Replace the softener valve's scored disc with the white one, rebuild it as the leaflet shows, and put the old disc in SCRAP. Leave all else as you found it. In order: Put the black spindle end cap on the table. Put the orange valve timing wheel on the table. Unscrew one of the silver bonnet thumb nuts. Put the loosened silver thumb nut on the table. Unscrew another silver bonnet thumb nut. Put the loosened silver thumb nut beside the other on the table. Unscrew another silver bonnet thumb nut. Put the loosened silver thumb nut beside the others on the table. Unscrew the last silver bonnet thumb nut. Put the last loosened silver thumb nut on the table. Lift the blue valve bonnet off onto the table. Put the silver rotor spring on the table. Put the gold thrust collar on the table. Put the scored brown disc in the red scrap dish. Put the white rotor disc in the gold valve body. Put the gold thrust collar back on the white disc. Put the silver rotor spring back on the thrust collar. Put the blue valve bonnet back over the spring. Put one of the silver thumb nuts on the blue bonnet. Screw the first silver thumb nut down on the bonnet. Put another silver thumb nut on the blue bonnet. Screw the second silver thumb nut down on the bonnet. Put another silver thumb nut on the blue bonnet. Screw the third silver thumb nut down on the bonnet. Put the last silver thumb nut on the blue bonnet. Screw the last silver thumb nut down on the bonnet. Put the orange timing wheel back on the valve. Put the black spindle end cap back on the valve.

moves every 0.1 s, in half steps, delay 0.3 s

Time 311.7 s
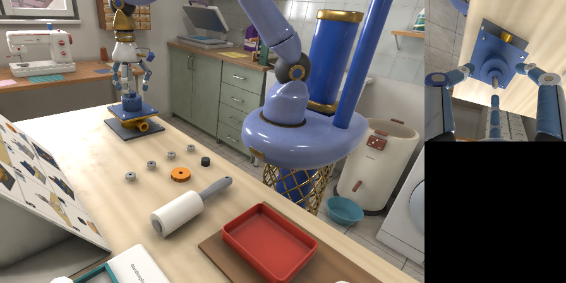C529 R436568459500600500417500444083t500450646i543525647m457525647e512478458

R501502498
R503504499
R502510501
R500516500
R500522500
R501524498
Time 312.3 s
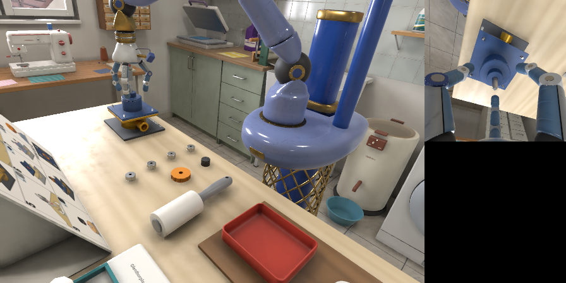C529 R436569459500600500417500444083t500450646i543525647m457525647e512478458

R502524501
R503522499
R501520498
R500514500
